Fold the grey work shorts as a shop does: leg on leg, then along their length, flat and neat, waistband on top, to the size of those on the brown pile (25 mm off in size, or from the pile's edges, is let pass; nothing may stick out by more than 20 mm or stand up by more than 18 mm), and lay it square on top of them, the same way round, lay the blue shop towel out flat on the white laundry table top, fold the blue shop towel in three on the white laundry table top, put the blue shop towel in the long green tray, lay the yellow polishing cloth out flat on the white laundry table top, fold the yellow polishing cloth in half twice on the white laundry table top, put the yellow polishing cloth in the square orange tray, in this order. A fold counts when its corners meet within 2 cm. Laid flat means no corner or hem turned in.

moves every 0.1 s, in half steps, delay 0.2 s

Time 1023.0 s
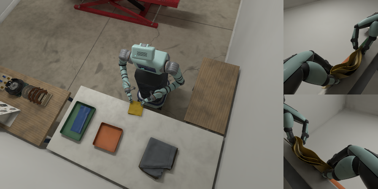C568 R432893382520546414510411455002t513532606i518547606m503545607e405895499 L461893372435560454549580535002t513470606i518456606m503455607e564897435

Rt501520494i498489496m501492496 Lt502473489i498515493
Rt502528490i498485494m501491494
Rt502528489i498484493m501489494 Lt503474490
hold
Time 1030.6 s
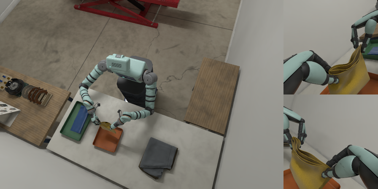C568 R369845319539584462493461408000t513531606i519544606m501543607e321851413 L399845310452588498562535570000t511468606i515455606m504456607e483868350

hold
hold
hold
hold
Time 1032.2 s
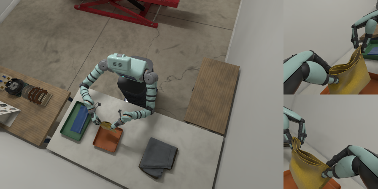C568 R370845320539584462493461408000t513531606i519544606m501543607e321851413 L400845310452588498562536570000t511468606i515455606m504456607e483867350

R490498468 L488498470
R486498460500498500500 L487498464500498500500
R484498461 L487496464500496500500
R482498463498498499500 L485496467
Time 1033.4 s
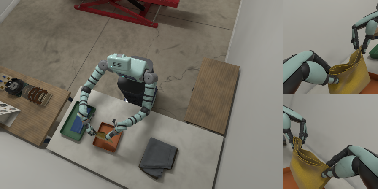C568 R359849296541584464499461408000t513531606i519544606m501543607e329846401 L389848288452588496558535574000t511468606i515455606m504456607e472858346

R491518482 L494518485
R492520485496500501500 L497522486496500501500
R495520489 L497522488
R498522492496500501500 L498522492496498501500
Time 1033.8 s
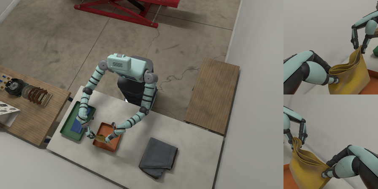C568 R357853291542583464500460408000t513531606i519544606m501543607e333846397 L387852283452588495557536574000t511468606i515455606m504456607e470856346

R498524499494500501500 L500522498496498501500
R499522504494500501500 L503522503496500501500
R500520508495500503500 L506520507495500503500
R502518510 L506518507
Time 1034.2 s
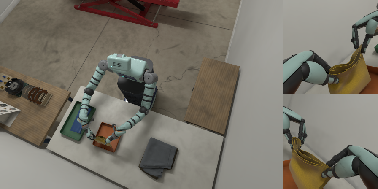C568 R355859289541582461500457410000t513531606i519544606m501543607e336849397 L386858281452587492557538573000t511468606i515455606m504456607e470858347

R504514509496502501500 L504514507498500500500
R504514509 L504514507498502500500
R507512513 L504512509
R508510515500502500500 L507510511500502500500
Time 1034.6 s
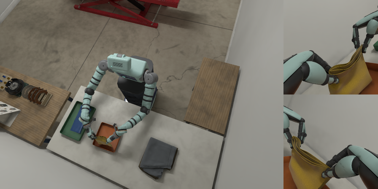C568 R356864290540582458500455411000t513531606i519544606m501543607e335853399 L387863282450586490556541572000t511468606i515455606m504456607e471862349

R507504511 L507506511
R504500507 L504500509
L503498505
R501498504
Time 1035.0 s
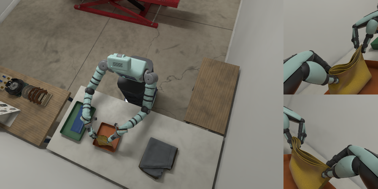C568 R357866292539582458499454411000t513531606i519544606m501543607e334855401 L388865284450586490557541571000t511468606i515455606m504456607e473865350

hold
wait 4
R501494504 L503496503
hold
R501496504
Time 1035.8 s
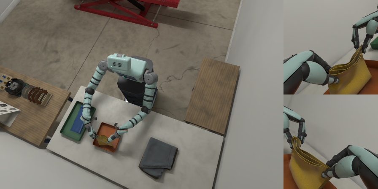C568 R357866292539582458499454411000t513531606i519544606m501543607e334856401 L388866284450586491557541571000t511468606i515455606m504456607e473865351

hold
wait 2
R500490502 L500488502
R502482500498496500500 L500482502498496500500
R501478496496494501500 L500480502496494501500
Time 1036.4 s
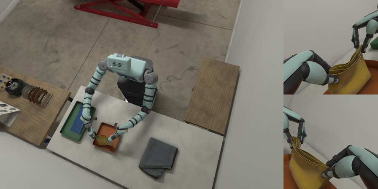C568 R357866292539582458499454411000t513531606i519544606m501543607e334856402 L388866284450586491557541571000t511468606i515455606m504456607e473865351

R498478492496492501500 L500480502496494501500
R497482488496492501500 L498482500496492501500
R497488488496492501500 L498486499496490501500
R497492486496492501500 L497492497496490501500
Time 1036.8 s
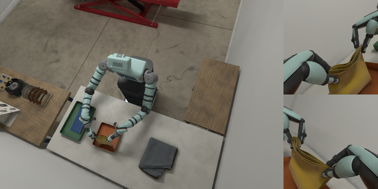C568 R356863291541581458503453412000t513531606i519544606m501543607e335853400 L387862284450586487554543572000t511468606i515455606m504456607e473865351

R496494483496490501500 L497494495496490501500
R495494481494490501500 L499496494496490501500
R497496486496492501500 L499496496498490500500
R499498496498496500500 L500498500498494500500
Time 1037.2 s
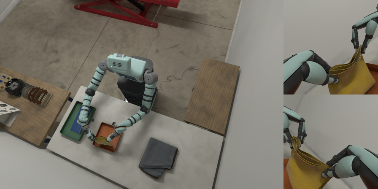C568 R355861287543580459510450414000t513531606i519544606m501543607e339850395 L386861283451585481548545575000t511468606i515455606m504456607e471865351

R501498506 L501498504
R503500514499502502500 L504502507500502498500
R505504519499504502500 L507504511500504498500
R505506521500506500500 L507506513500506500500
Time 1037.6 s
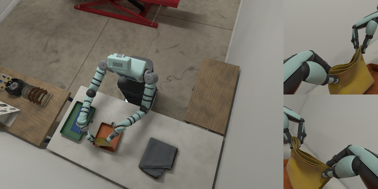C568 R354862285545579459513449415000t513531606i519544606m501543607e342848392 L386861282451584477545546576000t511468606i515455606m504456607e470866352

R508506523500506500500 L508508515500506502500
R509506520500504500500 L507508513500504500500
R507506519500504500500 L507508511500504500500
R506508517500504500500 L507508511500504500500
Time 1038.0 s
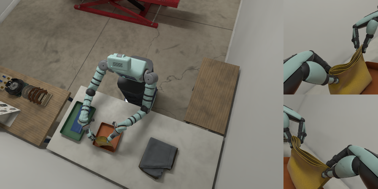C568 R356864288542580457510448415000t513531606i519544606m501543607e338853397 L387863284451585479548546575000t511468606i515455606m504456607e472868353

R511510518500504500500 L507508511500504500500
R509510518500504500500 L507510511500504500500
R506510517 L507508513500504500500
R508510515500504500500 L507506513500504500500
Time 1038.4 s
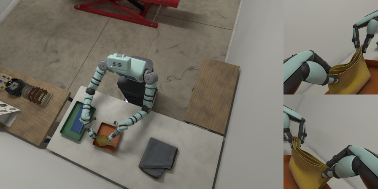C568 R357866292541580455507448415000t513531606i519544606m501543607e336857401 L388866286450585481550546573000t511468606i515455606m504456607e474870354

R508510515502504500500 L509508510502504500500
R508510515504504499500 L508510508502506500500
R508510515e496504507 L506510509502506500500
R506510515502504500500 L506510509
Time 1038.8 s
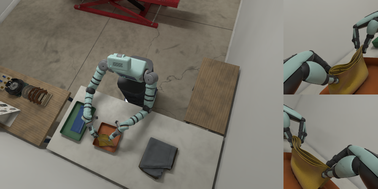C568 R359869295540580455505449414000t513531606i519544606m501543607e334860404 L390868288450585483552546572000t511468606i515455606m504456607e476872355

R506510515502504500500 L506510507502502500500
R505506511502502500500 L506508507502504500500
R504502507502502500500 L503504505
R503500505 L503500503
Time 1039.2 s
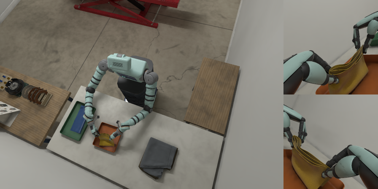C568 R360873297539580455502451413000t513531606i519544606m501543607e333862407 L391871290450585485555544571000t511468606i515455606m504456607e478873355

L503498503502500500500
hold
hold
hold
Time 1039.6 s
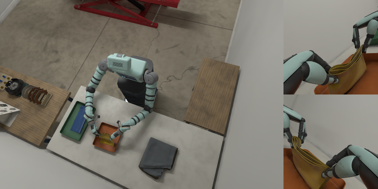C568 R360874298539581455501451413000t513531606i519544606m501543607e333863408 L391873290450585487556543571000t511468606i515455606m504456607e479873355

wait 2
R503498505 L503500503
R504502507502502500500 L504504507500502500500
R505506511 L504506509502502500500
R507508513504502499500 L506506509504502499500
R507506513504502499500 L504508509
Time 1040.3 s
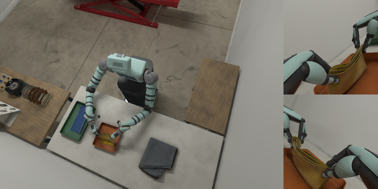C568 R361874299539581456500452412000t513531606i519544606m501543607e333863408 L391873291450586488556543570000t511468606i515455606m504456607e479874356

R507506513504502499500 L504508509502502500500
R507508513504502499500 L505506511504504499500
R507508513504502499500 L507506511
R507506513504502499500 L506508509504502499500
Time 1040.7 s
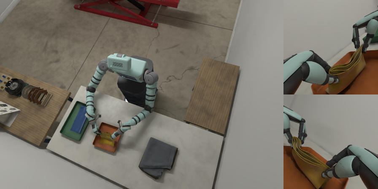C568 R362876301539582457498454411000t513531606i519544606m501543607e333865410 L392876292450586490557541571000t511468606i515455606m504456607e480875356

R505506513504502499500 L506510509504504499500
R505508513506502499500 L506510509504504499500
R505508513506502499500 L506510509503502497500
R505508513506502499500 L506508509503502497500
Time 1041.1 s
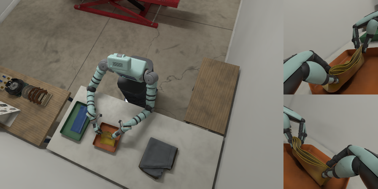C568 R363879303539583459496457410000t513531606i519544606m501543607e333867411 L394878294450587494560539570000t511468606i515455606m504456607e482875357

R507508511506502499500 L507506511506502499500
R507508511503502497500 L505508511506502499500
R505510513503502497500 L504508509504502499500
R505508513506502499500 L504506509504502499500
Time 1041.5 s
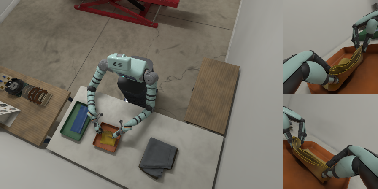C568 R364882306539584462494461408000t513531606i519544606m501543607e333868413 L395881296452588498561535570000t511468606i515455606m504456607e483876357

R507506511508502498500 L504506509506502499500e495504503
R507508513508502498500 L507508511505502497500
R505508513506502499500 L507508511505502497500
R503504512504500499500 L504504509
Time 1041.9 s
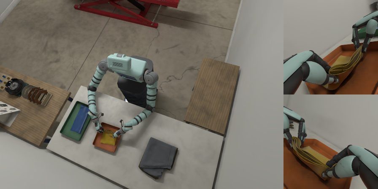C568 R365884308540585465492465407000t513531606i519544606m501543607e333869414 L395883298453588502563532571000t511468606i515455606m504456607e483877358

R504502507504500499500 L504502507502500500500
L503500505502500500500
hold
hold
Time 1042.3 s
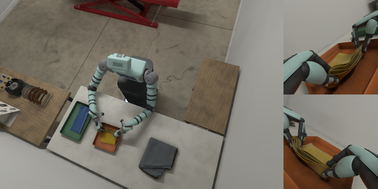C568 R366886310541585468490469405000t513531606i519544606m501543607e333870415 L396885300454589505564529571000t511468606i515455606m504456607e484878359

hold
Rt502525491i497486494m503493495 Lt503478491i502514494m500507495
R501496504t501510496i498498498m502501498 L502496501t502491496i502503498m500498498
R501494504t501494498i501511500m501512499 Lt501507499i501489500m500488500
Rt501487498i503515500m501514499 Lt500513499i499487499m501488499
R500496502t500484498i502514499m501514499 Lt500515499i500485499m500487499
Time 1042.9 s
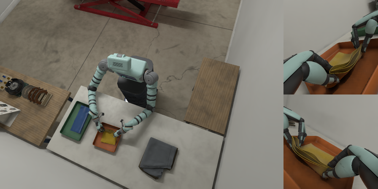C568 R366886310541585468490469405000t512532606i514545606m503544606e333870415 L397885300454589505564529571001t513468606i519455606m503455606e484878359

Rt500490500i501507499m501508500 Lt500509499i500492499m500493499
Rt500496500m500503500 Lt500503500i500497500m500497500
hold
Rt500501500i500499500
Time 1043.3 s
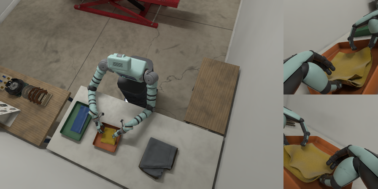C568 R366886310541585468490469405028t513519604i518560605m504560605e333870415 L397885300454589505564529571028t513481604i518440605m503441605e484878359

L501494504
R501494504
hold
L503496503
R500496502
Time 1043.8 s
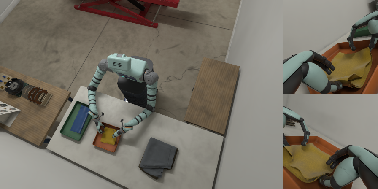C568 R366886310541585468490469405028t513519604i518559605m503560605e333870415 L397885300454589505564529571028t513481605i518440605m504440605e484878359

L503494503
R499494504 L503494503
L503494503
R501494504 L503494503
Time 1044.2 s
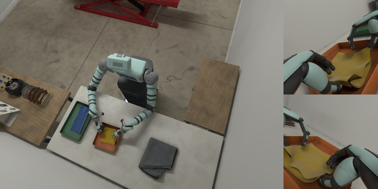C568 R366886310541585468490469405028t513519604i518559605m503560605e333870415 L397885300454589505564529571028t513481605i518440605m504440605e485878359

hold
hold
R500496502 L500494502
R499496504
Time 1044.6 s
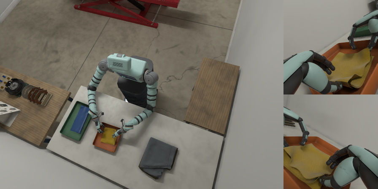C568 R366885311541585468490469405028t513519604i518559605m503560605e333870415 L398884300454589505564529571028t513481605i518440605m504440605e485878359

L502496501
R501496504 L502496501
hold
R499496504 L502494501
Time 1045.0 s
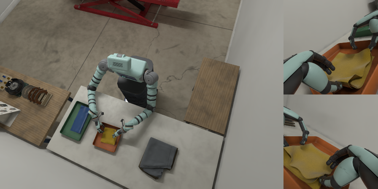C568 R366885311541585468490469405028t513519604i518559605m503560605e332870416 L398884300454589505564529571028t513481605i518440605m504440605e485878359

R499494504 L503494503
L503496503
R501494504 L505496503
hold
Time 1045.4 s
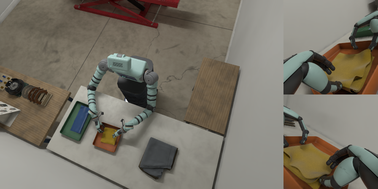C568 R365885312541585468490469405028t513519604i518559605m503560605e332870416 L398884300454589505564529571028t513481605i518440605m504440605e485878359

R499496504
L502496501
hold
L502496501
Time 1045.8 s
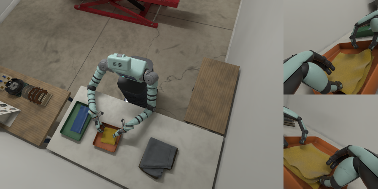C568 R365885312541585468490469405028t513519604i518559605m503560605e332870416 L398884300454589505564529571028t513481605i518440605m504440605e486878359

R500494502 L503496503
L503494503
L503494503
R501496504
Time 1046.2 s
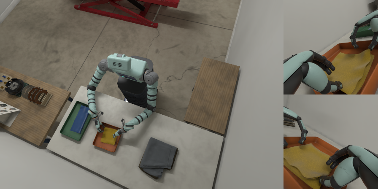C568 R365884312541585468490469405028t513519604i518559605m503560605e332870416 L399883300454589505564529571028t513481605i518440605m504440605e486878359

R499496504 L502496501
L502494501
R500494502 L505494503
R500494502
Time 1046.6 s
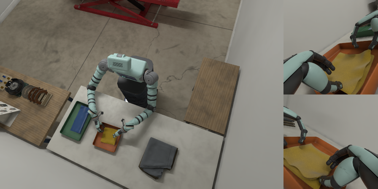C568 R365884312541585468490469405028t513519604i518559605m503560605e331870417 L399883300454589505564529571028t513481605i518440605m504440605e486878359

L502496501
R501496504 L502496501
hold
R501496504 L503496503
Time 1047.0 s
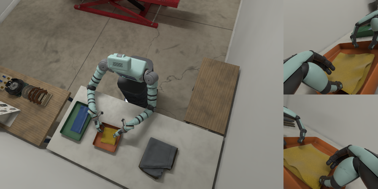C568 R365884312541585468490469405028t513519604i518559605m503560605e331870417 L400883301454589505564529571028t513481605i518440605m504440605e487878359

R499494504
R499494504 L503496503
L502496501
R501494504 L504494501
hold
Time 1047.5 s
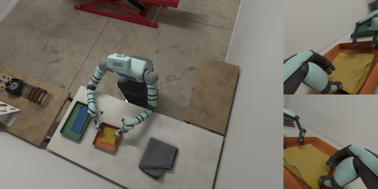C568 R364883313541585468490469405028t513519604i518559605m503560605e331869417 L400883301454589505564529571028t513481605i518440605m504440605e487878359

R501494504 L502496501
L502496501
L502494501
R500496502
